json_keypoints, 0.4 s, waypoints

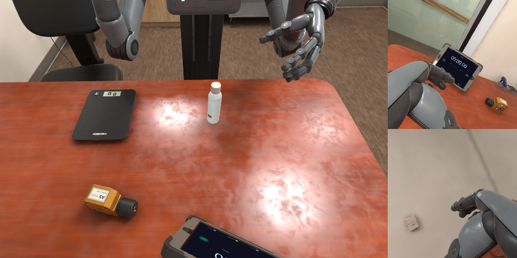R 517 -372 478, 92 29 -26, 37 -84 40, 96, tips 17 -13 122, 29 106 124, 6 107 125, -18 107 121. L 550 151 259, 21 -84 -49, -95 -29 8, 94, tips 17 8 123, 29 -102 125, 6 -103 125, -18 -102 121. Camera 991 -36 557, -60 -1 -80, 0 100 -1
{"right": {"points": [406.0, -406.5, 509.5, 494.9, -323.8, 454.5, 538.3, -420.7, 501.3], "thumb": [16.8, -12.6, 122.0], "index": [29.1, 105.9, 123.5], "middle": [5.6, 106.9, 124.6], "ring": [-18.0, 106.8, 121.1]}, "left": {"points": [524.2, 252.6, 318.6, 495.3, 134.8, 264.3, 603.9, 167.7, 254.7], "thumb": [17.0, 7.7, 123.3], "index": [28.7, -102.1, 124.5], "middle": [5.6, -103.4, 124.6], "ring": [-17.6, -102.1, 121.0]}}

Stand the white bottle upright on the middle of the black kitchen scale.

{"right": {"points": [405.8, -406.6, 509.7, 494.7, -323.8, 454.7, 538.1, -420.7, 501.4]}, "left": {"points": [502.5, 185.9, 324.3, 479.4, 89.7, 239.7, 573.6, 125.0, 233.8], "thumb": [17.1, 2.5, 123.6], "index": [28.4, -96.3, 124.9], "middle": [5.6, -97.5, 124.5], "ring": [-17.6, -97.1, 121.0]}}
